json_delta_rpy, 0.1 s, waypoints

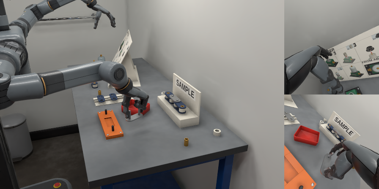R 480 -445 88, -3 5 -100, 99 16 -3, 36, tips 16 11 123, 27 82 125, 6 45 63, -13 42 56. L 592 282 321, 1 0 -100, -100 0 -1, 96, tips 17 13 122, 29 -106 123, 6 -107 125, -18 -107 121. Base. Camera 140 -1280 560, 37 84 -40, 91 -41 -2

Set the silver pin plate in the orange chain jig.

{"right": {"position": {"x": -5.2, "y": 7.0, "z": 0.9}, "rotation": {"roll": 0.6, "pitch": 0.3, "yaw": 5.0}, "grip": 0.22, "thumb": {"thumb_x": 1.0, "thumb_y": 10.0, "thumb_z": -0.4}, "index": {"index_x": -1.0, "index_y": -10.6, "index_z": -0.9}, "middle": {"middle_x": 0.0, "middle_y": -0.5, "middle_z": 0.6}, "ring": {"ring_x": 0.2, "ring_y": -0.3, "ring_z": 0.8}}, "left": {"position": {"x": 0.2, "y": -0.7, "z": 0.1}, "rotation": {"roll": 0.0, "pitch": 0.5, "yaw": 0.1}}, "base": {"forward": -0.4, "left": 0.0, "turn_left": 0.0}}
